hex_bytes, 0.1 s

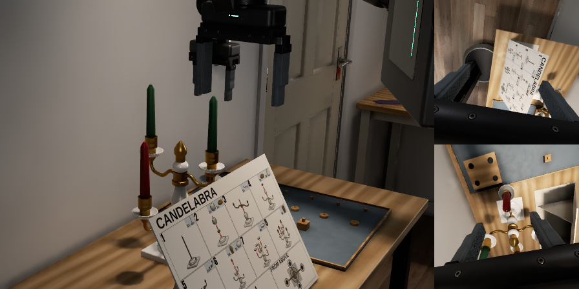R 0 338 1443, -1 100 0, 86 1 -51, 72. L 39 200 871, 0 100 0, -83 1 55, 110. Camera 1507, 1 31 95, 100 -3 0

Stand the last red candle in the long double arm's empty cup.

7F88057E98008008002FB800800800800800800000
